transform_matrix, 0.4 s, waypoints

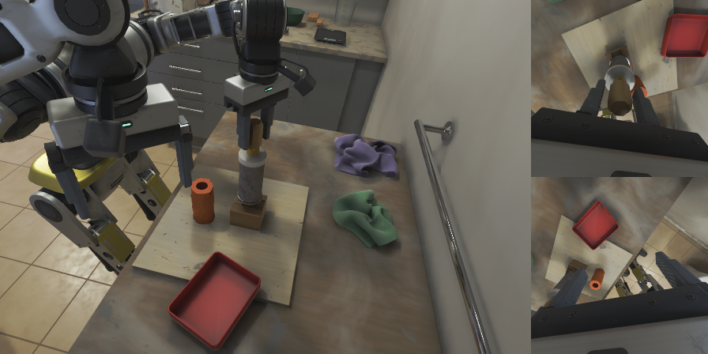R 386 -329 297, 0 0 -100, -67 -74 0, 110. L 456 -80 240, 0 0 -100, -46 -89 0, 45. Base. Camera 594 -552 572, -17 73 -66, 95 29 8
right matrix: 0.742 -0.671 0.003 0.386 -0.671 -0.742 0.003 -0.329 0.001 -0.004 -1.000 0.297; gripper: 0.110
left matrix: 0.890 -0.455 0.000 0.456 -0.455 -0.890 -0.003 -0.080 0.001 0.003 -1.000 0.240; gripper: 0.045
base: 0.000 0.000 0.000

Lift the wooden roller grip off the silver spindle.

right matrix: 0.742 -0.671 0.003 0.385 -0.671 -0.742 0.003 -0.329 0.001 -0.004 -1.000 0.297
left matrix: 0.947 -0.322 0.000 0.456 -0.322 -0.947 -0.003 -0.080 0.001 0.002 -1.000 0.240; gripper: 0.022
